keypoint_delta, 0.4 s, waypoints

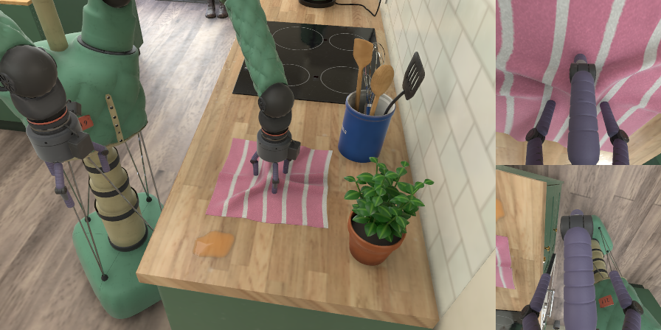R -331 546 518, 0 100 0, -81 0 -58, 102. L 62 730 711, 0 100 0, -81 0 -58, 78. Camera 1648, 0 69 72, 100 0 0

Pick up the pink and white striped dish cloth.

R500500500500500500500500500 L497500504515499510483500488
